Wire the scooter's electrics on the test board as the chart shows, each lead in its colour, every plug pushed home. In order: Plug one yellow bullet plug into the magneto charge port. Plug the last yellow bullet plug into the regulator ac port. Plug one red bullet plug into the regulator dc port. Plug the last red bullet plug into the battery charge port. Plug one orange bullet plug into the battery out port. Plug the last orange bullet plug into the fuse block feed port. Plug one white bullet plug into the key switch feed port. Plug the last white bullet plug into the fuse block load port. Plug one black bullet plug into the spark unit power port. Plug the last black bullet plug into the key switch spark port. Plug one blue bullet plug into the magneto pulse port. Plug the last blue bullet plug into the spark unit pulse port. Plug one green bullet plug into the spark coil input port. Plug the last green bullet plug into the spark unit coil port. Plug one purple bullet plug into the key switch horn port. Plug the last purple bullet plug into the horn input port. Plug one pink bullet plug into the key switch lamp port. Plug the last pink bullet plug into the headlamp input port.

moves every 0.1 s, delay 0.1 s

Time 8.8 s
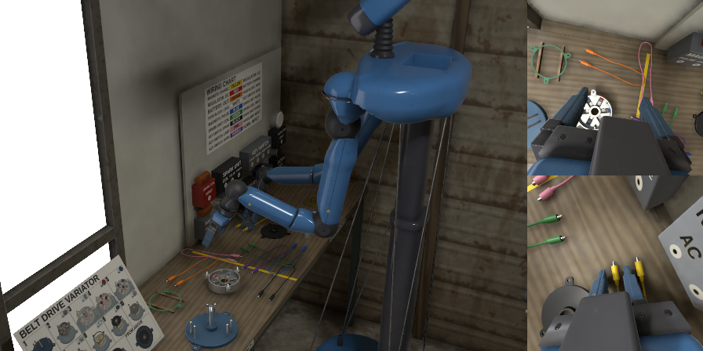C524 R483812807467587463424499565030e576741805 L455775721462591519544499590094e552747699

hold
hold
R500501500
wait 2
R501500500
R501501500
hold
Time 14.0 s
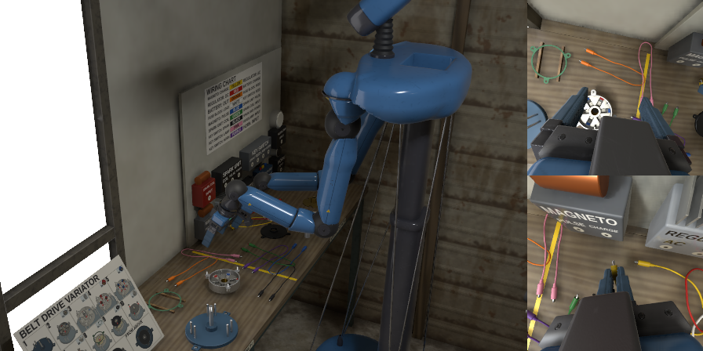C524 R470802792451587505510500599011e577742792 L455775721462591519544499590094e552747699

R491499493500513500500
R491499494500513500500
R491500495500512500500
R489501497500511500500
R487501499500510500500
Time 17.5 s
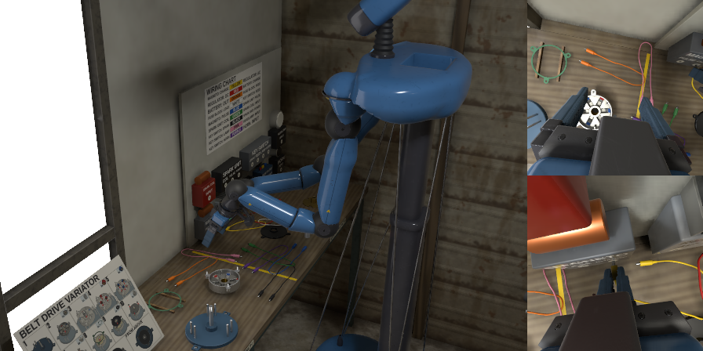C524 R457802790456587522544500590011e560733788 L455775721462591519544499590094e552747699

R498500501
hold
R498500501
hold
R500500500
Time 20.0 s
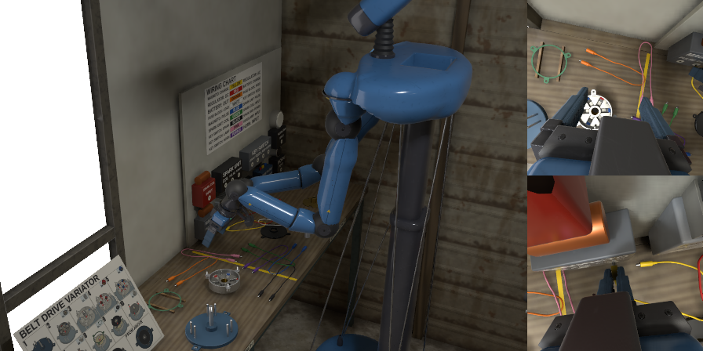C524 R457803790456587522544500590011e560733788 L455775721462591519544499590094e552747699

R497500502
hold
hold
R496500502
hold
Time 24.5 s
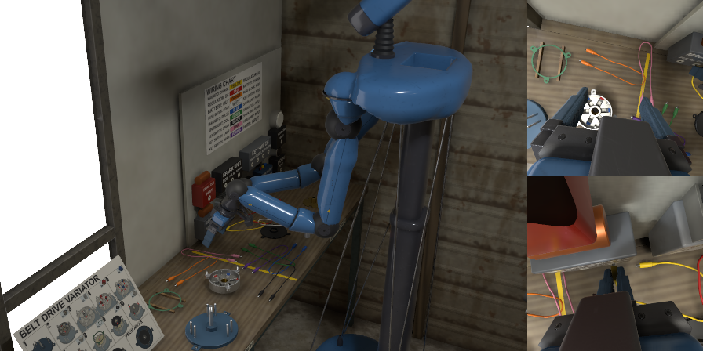C524 R456803791456587522544499590011e558732788 L455775721462591519544499590094e552747699

hold
R497502502
hold
hold
R497501501
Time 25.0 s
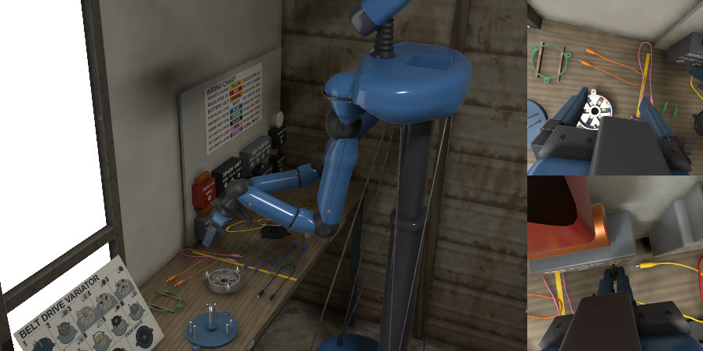C524 R456803791456587522544499590011e558732788 L455775721462591519544499590094e552747699

R497501500
R496500500
R496499500
hold
hold
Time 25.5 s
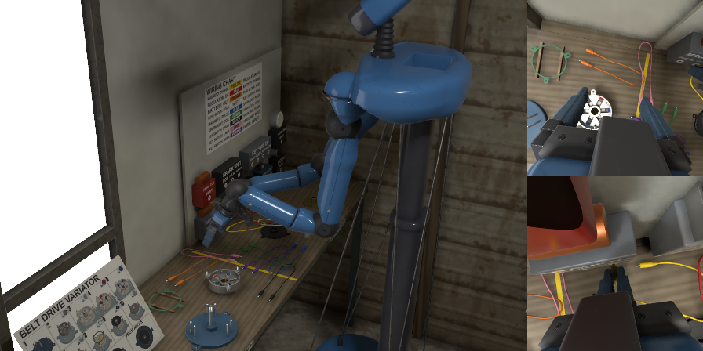C524 R456803791457587523545498590011e558731787 L455775721462591519544499590094e552747699

R497499501501500501500
hold
R497499501501499500500
R496499501
R496498501501500501500
R496496501
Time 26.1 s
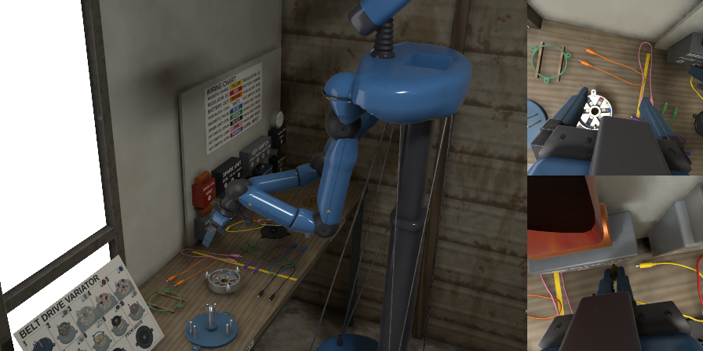C524 R456803791458587524544497590011e557731787 L455775721462591519544499590094e552747699

R497495501
R497495502
hold
R497497503
R497498503
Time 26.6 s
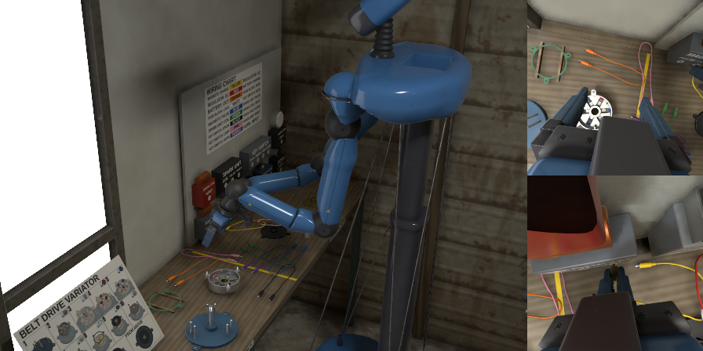C524 R456802791458587524544497590011e558731787 L455775721462591519544499590094e552747699

R497499503
R497500503
R497501503
R497501503500500501500
R497501503499500501500
R498502503
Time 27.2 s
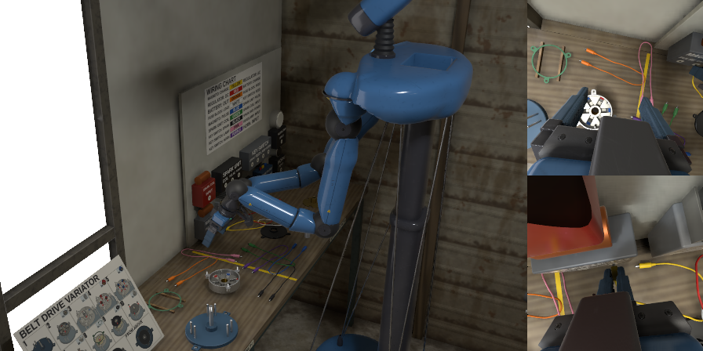C524 R456802791457587523544498590011e558732788 L455775721462591519544499590094e552747699

R498502503502501500500
R498502503504501499500
R498501503
R498500503499500501500
R497501503497500502500
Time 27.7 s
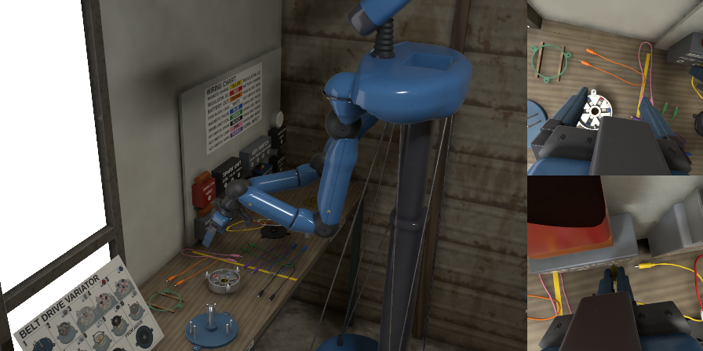C524 R456803791458587525544495590011e558731787 L455775721462591519544499590094e552747699

R497500503
R498499503501501500500
hold
hold
R497500502500500501500
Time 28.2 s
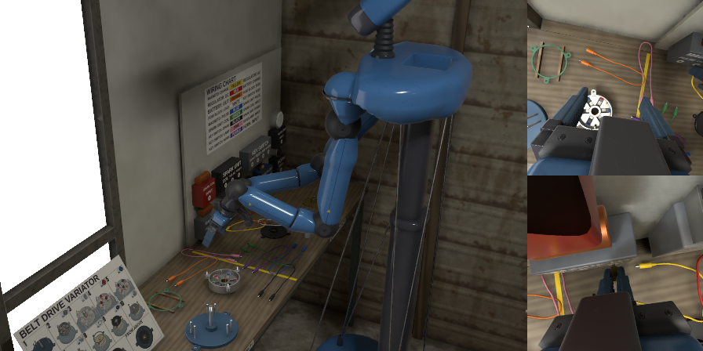C524 R456803791457587524544497590011e558731787 L455775721462591519544499590094e552747699

hold
R497499502
R498499503502501500500
hold
R497498503499500502500
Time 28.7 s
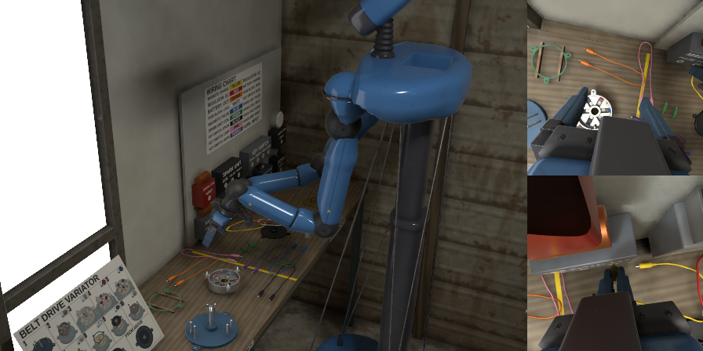C524 R456803791458587524544496590011e557731787 L455775721462591519544499590094e552747699

R497498503497500503500
hold
R497499503
hold
R497500502
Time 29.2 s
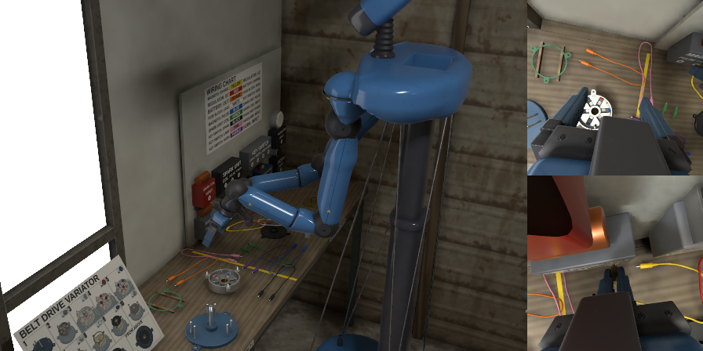C524 R456803791456587521544500590011e558732788 L455775721462591519544499590094e552747699

hold
hold
hold
R497500503502500500500
R497500503503500499500
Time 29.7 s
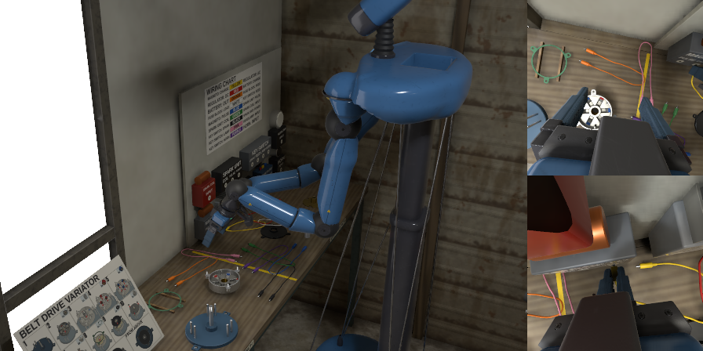C524 R456803791456587522544499590011e558732788 L455775721462591519544499590094e552747699

R497500502501500500500
R497500502498501502500
R497501502497501503500
R497500502500500501500
R497500501503500499500
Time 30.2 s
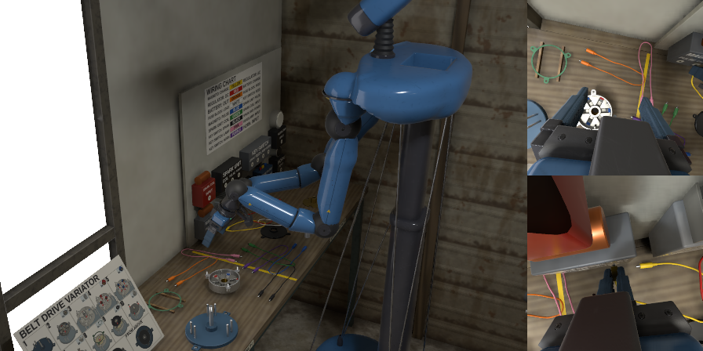C524 R456803791456587521544501590011e558732788 L455775721462591519544499590094e552747699

R497499501503500499500
hold
R497499501498500502500
R496498501497500503500
R497497501499500502500
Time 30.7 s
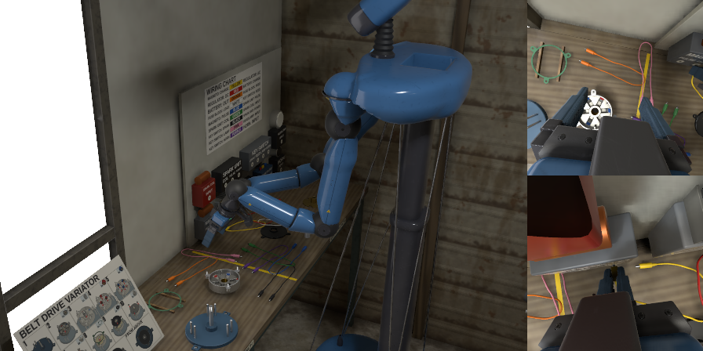C524 R456803791456587522544500590011e558732788 L455775721462591519544499590094e552747699

R497497502502500500500
R497498503504500499500
R497498502502500500500
R497498502500500502500
hold
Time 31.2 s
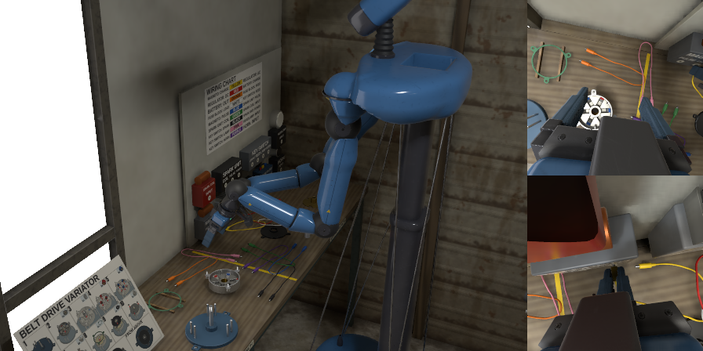C524 R456803791458588523544497590011e558731788 L455775721462591519544499590094e552747699

R496498502
hold
hold
R497498502499501502500
R497499503498500502500
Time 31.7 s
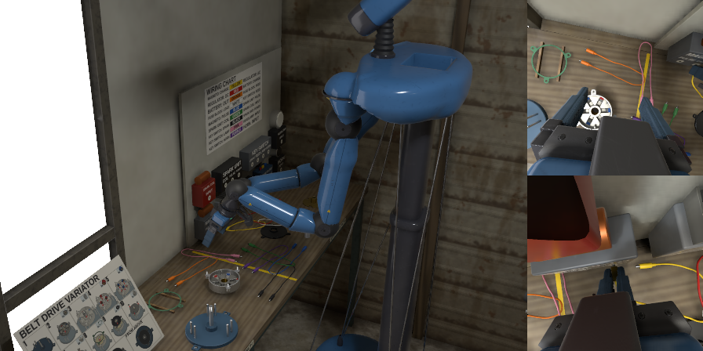C524 R456803791457587523544498590011e558732788 L455775721462591519544499590094e552747699

hold
R497499502502501501500
hold
hold
R496499502
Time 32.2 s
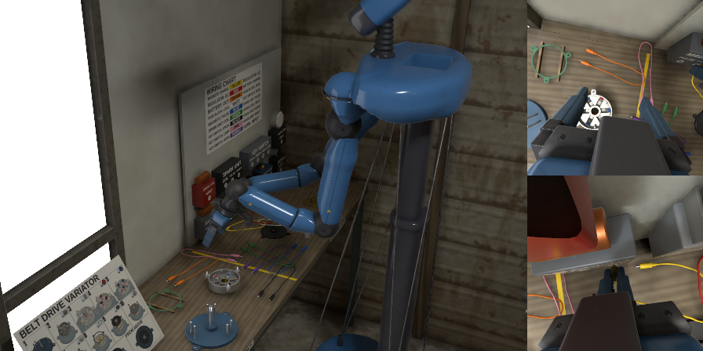C524 R456803791457587523544499590011e558732788 L455775721462591519544499590094e552747699

hold
R497499503501500501500
R498501503502500500500
R497501503
R497501502499500501500
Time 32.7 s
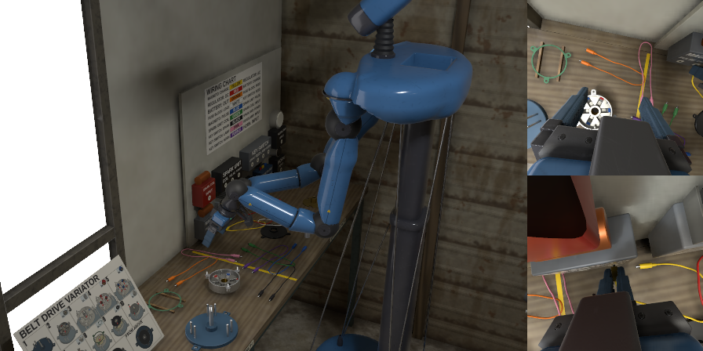C524 R456803791457587524544497590011e557731787 L455775721462591519544499590094e552747699

R497501501497500502500
R497502502
R497502501501500500500
R497501501504500499500
R497500502
